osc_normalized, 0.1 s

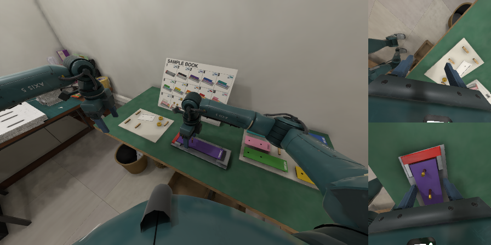R 466 -97 914, 0 0 -100, 79 -61 0, 66. L 515 224 1032, 0 0 -100, 99 -14 0, 80. Base. Camera 111 -13 1368, 72 -11 -68, -16 -99 0

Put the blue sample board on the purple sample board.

[0.000, -0.001, 0.030, 0.000, 0.000, 0.000, -0.20, 0.000, 0.000, 0.000, 0.000, 0.000, 0.000, -0.46, 0.000, 0.000, 0.000]
